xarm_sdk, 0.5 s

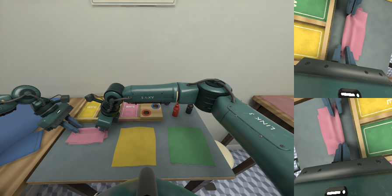R 389 202 24, 0 46 -89, 100 0 0, 2. L 389 318 19, 0 -46 -89, -100 0 0, 15. Base. Head 0 37. Camera 116 0 400, 80 0 -60, 0 -100 0
right.set_servo_cartesian([389.3, 202.4, 23.9, 180.0, -27.5, 90.0])
right.set_gripper_position(19)
left.set_servo_cartesian([389.2, 318.4, 19.5, 179.8, -27.4, -89.7])
left.set_gripper_position(115)
base.move(0.0, 0.0, 0.0)
head.move(0.0, 37.2)

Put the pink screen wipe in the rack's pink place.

right.set_servo_cartesian([389.5, 202.3, 23.1, 179.9, -27.4, 90.0])
right.set_gripper_position(0)
left.set_servo_cartesian([389.5, 317.0, 16.4, 179.7, -27.4, -89.6])
